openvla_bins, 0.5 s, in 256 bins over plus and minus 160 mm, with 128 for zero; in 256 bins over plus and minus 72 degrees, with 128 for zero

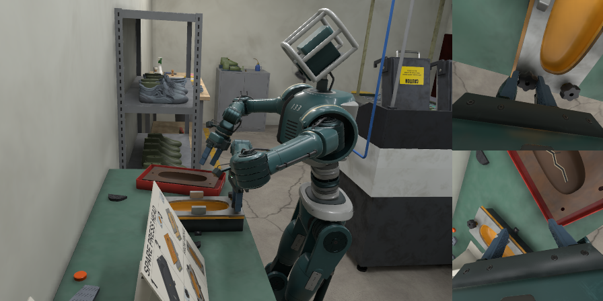R -73 46 1550, -46 87 16, 43 6 90, 80. L 36 191 1350, -7 95 32, -21 -32 92, 36. Base. Camera 697, 6 -95 -31

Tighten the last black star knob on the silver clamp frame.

128 128 128 128 128 128 186 128 128 128 122 224 160 0 128 128 128
